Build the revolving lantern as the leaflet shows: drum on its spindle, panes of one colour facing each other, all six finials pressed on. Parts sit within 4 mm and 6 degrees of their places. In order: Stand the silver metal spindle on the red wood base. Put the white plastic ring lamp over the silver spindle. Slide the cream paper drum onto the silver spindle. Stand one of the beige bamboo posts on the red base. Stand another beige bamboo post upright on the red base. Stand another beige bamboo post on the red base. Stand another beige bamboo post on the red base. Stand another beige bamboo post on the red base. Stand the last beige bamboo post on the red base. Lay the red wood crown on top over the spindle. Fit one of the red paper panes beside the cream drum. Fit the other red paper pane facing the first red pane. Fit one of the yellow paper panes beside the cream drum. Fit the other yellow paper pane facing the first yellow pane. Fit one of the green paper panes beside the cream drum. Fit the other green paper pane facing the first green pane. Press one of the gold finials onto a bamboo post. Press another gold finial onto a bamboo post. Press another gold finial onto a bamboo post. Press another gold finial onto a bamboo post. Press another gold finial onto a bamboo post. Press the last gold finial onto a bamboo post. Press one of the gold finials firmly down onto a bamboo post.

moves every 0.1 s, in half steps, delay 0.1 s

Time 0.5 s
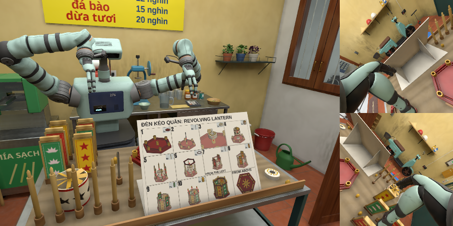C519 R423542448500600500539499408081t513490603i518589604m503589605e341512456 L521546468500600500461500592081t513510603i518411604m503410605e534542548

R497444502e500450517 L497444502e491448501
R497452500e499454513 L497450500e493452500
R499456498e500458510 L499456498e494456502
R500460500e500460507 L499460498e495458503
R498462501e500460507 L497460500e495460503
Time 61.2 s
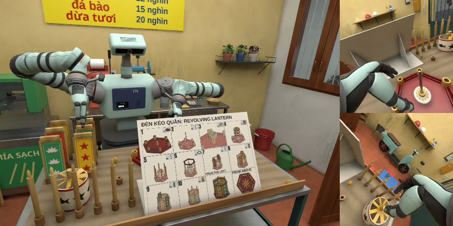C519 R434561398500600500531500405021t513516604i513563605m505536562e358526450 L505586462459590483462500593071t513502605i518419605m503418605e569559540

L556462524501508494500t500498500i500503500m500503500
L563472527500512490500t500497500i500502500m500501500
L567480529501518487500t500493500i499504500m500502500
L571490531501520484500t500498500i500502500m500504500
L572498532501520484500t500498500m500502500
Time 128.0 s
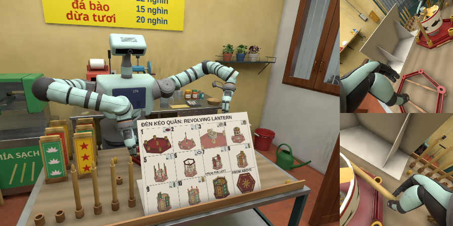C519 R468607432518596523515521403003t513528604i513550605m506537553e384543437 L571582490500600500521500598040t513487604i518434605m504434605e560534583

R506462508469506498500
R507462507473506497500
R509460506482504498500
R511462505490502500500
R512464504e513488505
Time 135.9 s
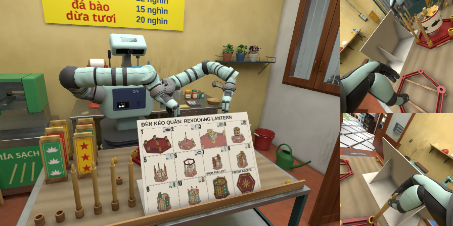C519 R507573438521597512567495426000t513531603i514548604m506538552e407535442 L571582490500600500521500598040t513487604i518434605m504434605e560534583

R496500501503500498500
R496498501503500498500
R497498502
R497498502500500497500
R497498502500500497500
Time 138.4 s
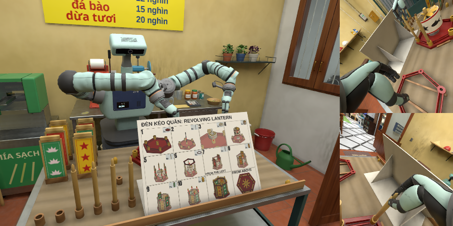C519 R507578437524596516566496425000t513531603i514548604m506538552e406539440 L571582490500600500521500598040t513487604i518434605m504434605e560534583

R497506502
R497506502
R496506501
R496508501
R497506500
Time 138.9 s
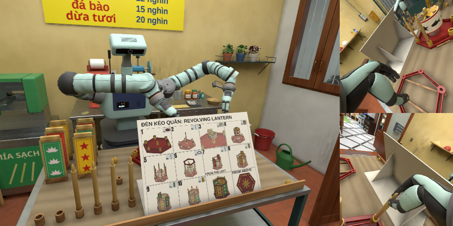C519 R507580437524596516567496425000t513531603i514548604m506538552e406540440 L571582490500600500521500598040t513487604i518434605m504434605e560534583

R497506500
R496506501
R497496502
hold
Rt501504499
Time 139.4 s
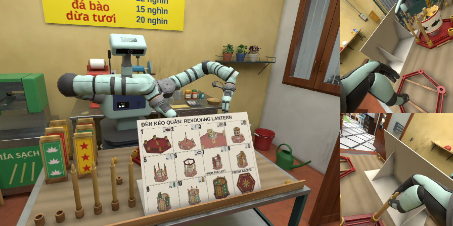C519 R507582437524596516566496425000t513531603i514547604m506538552e406541440 L571582490500600500521500598040t513487604i518434605m504434605e560534583

hold
hold
hold
Rt500503499
Rt500501500i500498500
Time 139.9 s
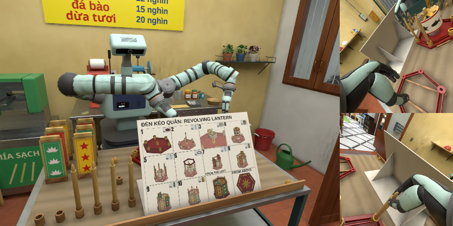C519 R507582437524596516566496425000t514531603i514547604m506538552e406541440 L571582490500600500521500598040t513487604i518434605m504434605e560534583

Rt500499500i500501500
Rt500499500
Rt500498500i500502500
R496496501t500498500i500503500
Rt500495500i500505500m500500501
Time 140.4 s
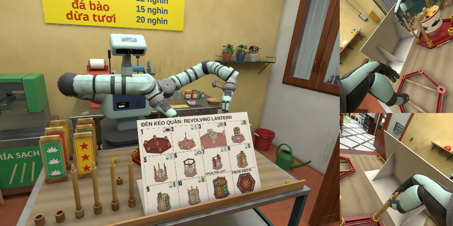C519 R507582437524596516566496425002t513529604i514549604m506538552e406540440 L571582490500600500521500598040t513487604i518434605m504434605e560534583

Rt500491501i500509501m500500502
Rt499491501i499508501m500499506
Ri499506501m500498506
Ri499503500m499499506
Rt500498500i500502500m499500505
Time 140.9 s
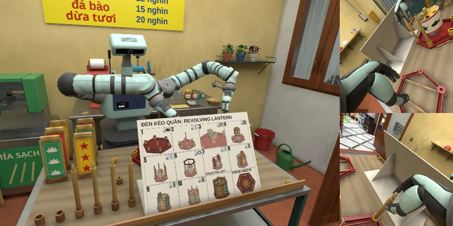C519 R507581437524596516566496425015t513520604i513559605m506536558e406540440 L571582490500600500521500598040t513487604i518434605m504434605e560534583

Rm500500502
Rm500500502
hold
hold
R498484501
R498470501
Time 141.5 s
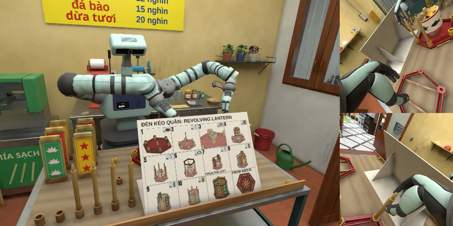C519 R507579437524596516567496425017t513519604i513561605m505536562e406540440 L571582490500600500521500598040t513487604i518434605m504434605e560534583

R497456502
R496444501
R489436498
R478434496500502500500
R460450489500504500500
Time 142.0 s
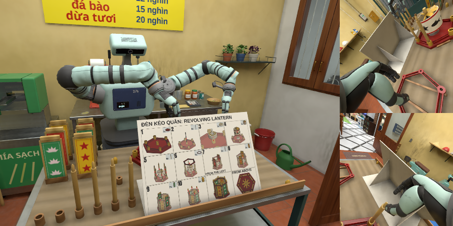C519 R505566436524596516566496425017t513519604i513561605m505536562e404532442 L571582490500600500521500598040t513487604i518434605m504434605e559534583

R442468480500506500500
R425484474501508502500
R415496470501510502500
R411500468501510502500
R412500466502510503500
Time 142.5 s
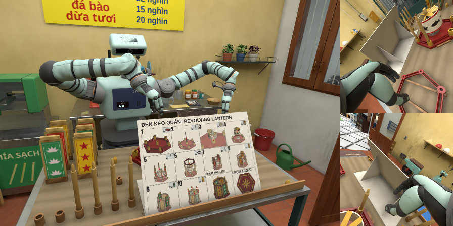C519 R485562428525596514560496420017t513519604i513561605m505536562e386531441 L571582490500600500521500598040t513487604i518434605m504434605e560534583

R415498467501510504500
R416498469500508503500
R415498470501508502500
R416498469502510503500
R418498467502510503500
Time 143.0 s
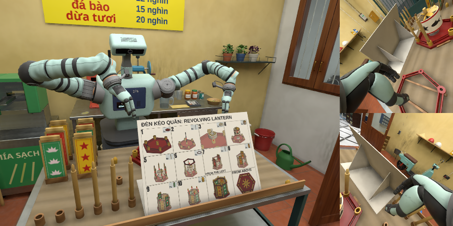C519 R463562418524596513552498415017t513519604i513561605m505536562e366532444 L571582490500600500521500598040t513487604i518434605m504434605e560534583

R420500463501510502500
R427502456501510502500
R437502446501510502500
R453502433500510503500
R467502423498510501500
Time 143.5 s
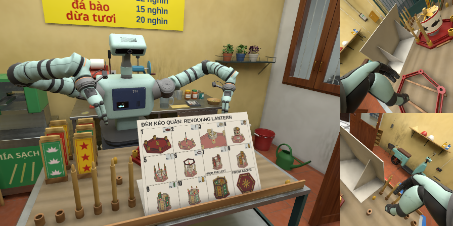C519 R445563404524596511544500410017t513519604i513561605m505536562e356535447 L571581490500600500521500598040t513487604i518434605m504434605e560535583

R475502417500510500500
R479502415498510501500
R477502416498510501500
R475502417497510500500
R476504421497510500500
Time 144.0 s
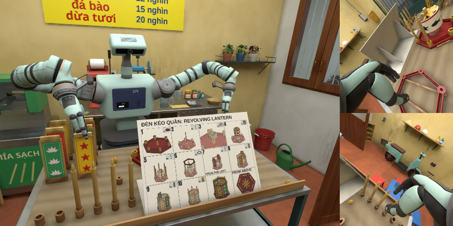C519 R439565379524597510536500407017t513519604i513561605m505536562e363538443 L571582490500600500521500598040t513487604i518434605m504434605e560534583

R479510429497510500500
R486524453497508500500
R493536476
R496536491
R497528500
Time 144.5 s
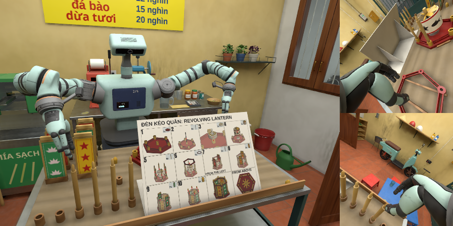C519 R436573367525597508531500405017t513519604i513561605m505536562e367542440 L571582490500600500521500598040t513487604i518434605m504434605e559534583

R498514504
hold
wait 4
R500496503
hold
hold
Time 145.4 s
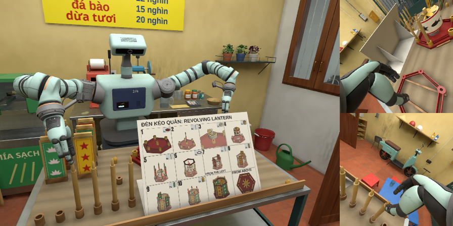C519 R436574368525597507531499405017t513519604i513561605m505536562e367543440 L571581490500600500521500598040t513487604i518434605m504434605e559534583

hold
R497506500
R497516500t500501500i500499500
R496526498
R495534496
R497538500i500499500
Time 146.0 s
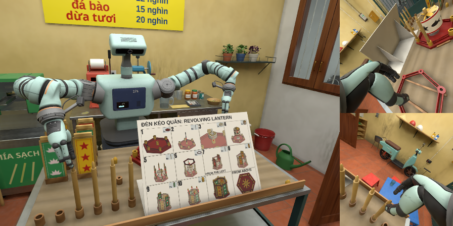C519 R436579367525597507531499405016t513519604i513560605m505536562e366546439 L571581490500600500521500598040t513487604i518434605m504434605e560534583

R498536504
R498528504
R498520504
R498510504
R498500501
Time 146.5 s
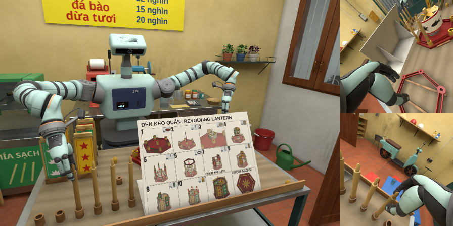C519 R436588367525597507531499405016t513519604i513560605m505536562e365549439 L571581490500600500521500598040t513487604i518434605m504434605e559534583

hold
hold
Rt500502500i500497500
Rt500508500i500492500
Rt500503500i500496500
Rt500506499i500494499m500500499
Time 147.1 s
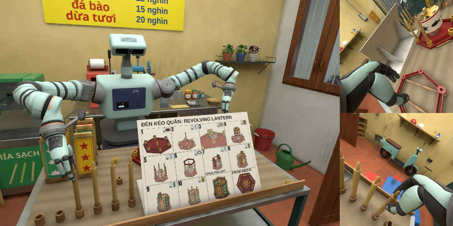C519 R436588367525597507531499405009t513524604i513554606m505536562e365549439 L571581490500600500521500598040t513487604i518434605m504434605e559534583

Rt500502500i500496500m500501500
Rt500503500i500495500
Rt500503500m500500501
Rt500504500
Rt500503499i501496499
Rt500506498i501492497m500500498
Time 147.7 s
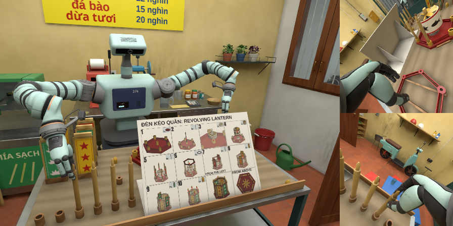C519 R436588367525597507531499405004t513527605i513551606m505537563e365549439 L571581490500600500521500598040t513487604i518434605m504434605e559534583

Rt501508497i502490496m500500497
hold
Rt501509497m500500497
Ri501492498
Rm500500497
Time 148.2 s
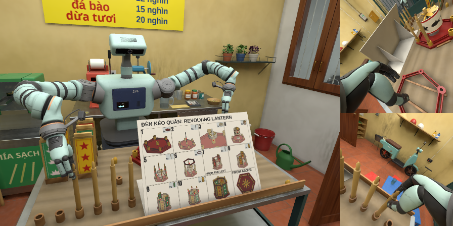C519 R436588367525597507531499405003t513527604i514549605m505537559e365549439 L571581490500600500521500598040t513487604i518434605m504434605e559534583

hold
R498486501
R500472503i501491497m500500497
R501458504
R501450509
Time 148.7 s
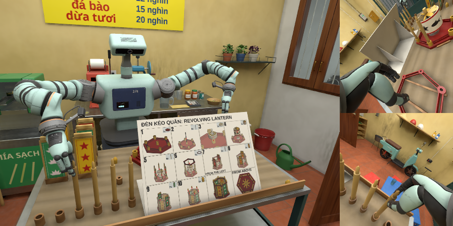C519 R436583367525597507531499405003t513527604i513549605m505537555e366547439 L571581490500600500521500598040t513487604i518434605m504434605e559534583

R507452527m500501498
R512460545500496500500
R517468562501494502500
R519474572500494500500
R521480578502494499500
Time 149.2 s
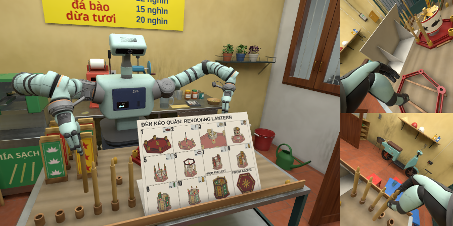C519 R441573382525597508534499406003t513527604i513549605m505538553e361541442 L571581490500600500521500598040t513487604i518434605m504434605e559534583

R521482581503494500500
R523484581503494500500
R524486579502492499500
R524488579502492499500
R521492578500494500500
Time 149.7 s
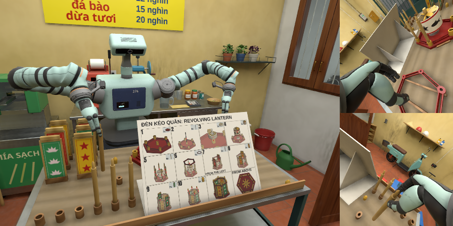C519 R446570402524597509539499408003t513528604i513549605m505538553e357537446 L571582490500600500521500598040t513487604i518434605m504434605e560535583

R523498577500492500500
R526502578503492500500
R526500578503492500500
R527498576502492499500
R527498576502492499500
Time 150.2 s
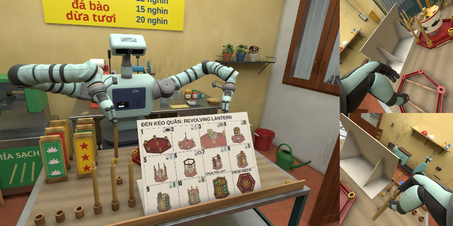C519 R453570423524597511545499411003t513528604i513549605m505538553e357535446 L571582490500600500521500598040t513487604i518434605m504434605e560535583

R527498579501492502500
R524498579501492502500
R521496578502492499500
R520496577502492499500
R517498576500494500500
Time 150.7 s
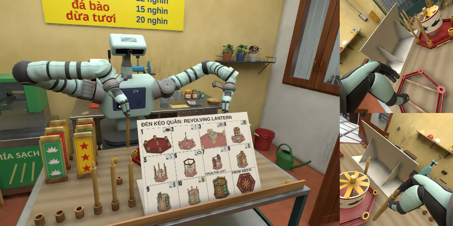C519 R460570445522597513552499414003t513528604i513549605m505538553e364531445 L571582490500600500521500598040t513487604i518434605m504434605e560535583

R518500578500494500500
R518500578502492499500
R518498578502492499500
R519496575500494500500
R529498565501494502500
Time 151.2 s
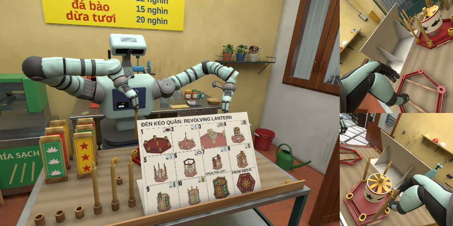C519 R466571468521597514557499418003t513528604i513549605m505538553e376525444 L571582490500600500521500598040t513487604i518434605m504434605e560535583

R543500553503494500500
R558500537502496499500
R570500526499496498500
R574500518500496500500
R574498514
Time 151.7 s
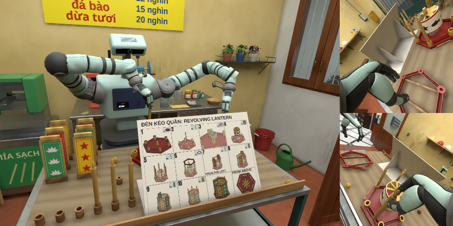C519 R483571477520597515560500420003t513528604i513549605m505538553e398522446 L571582490500600500521500598040t513487604i518434605m504434605e560535583

R561502510500498497500
R545508508
R521514502499498498500
R502516499499498498500
R494510499
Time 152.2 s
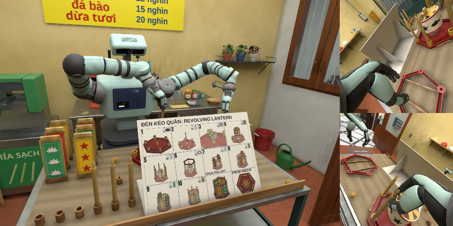C519 R493575479520597515561500421003t513528604i513549605m505538553e409524447 L571582490500600500521500598040t513487604i518434605m504434605e560535583

R496502501
hold
hold
R498498501499500498500
R496498501498500497500
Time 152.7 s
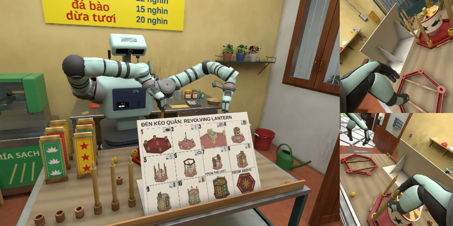C519 R493575479521597515561499421003t513528604i513549605m505538553e409525447 L571582490500600500521500598040t513487604i518434605m504434605e560535583

R496500501498500497500
R496502501498500497500
R496500501497500495500
R496500501497500495500
hold
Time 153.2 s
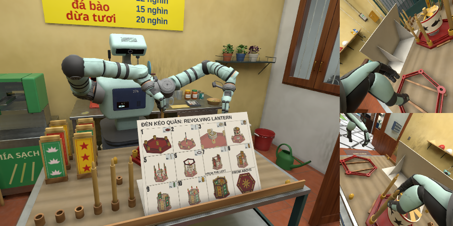C519 R493576478524596513561495421003t513528604i513549605m505538553e408525447 L571582490500600500521500598040t513487604i518434605m504434605e560535583

R497498502499500498500
R498498501
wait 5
R496498501
hold
R497498500
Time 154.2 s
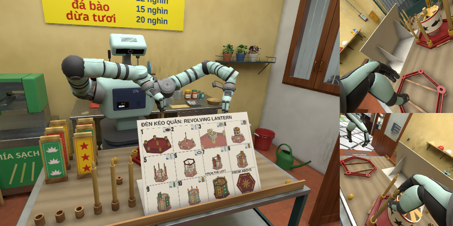C519 R493577478525596512561494421003t513528604i513549605m505538553e408525447 L571582490500600500521500598040t513487604i518434605m504434605e560535583

R497500500
R497502502
R497502502
R497504502
R497504502
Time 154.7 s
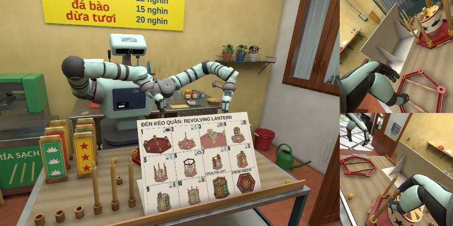C519 R493578478525596512561494421003t513528604i513549605m505538553e408526446 L571582490500600500521500598040t513487604i518434605m504434605e560535583

R496504501
R496504501
R496504501
R497506502
R498506501
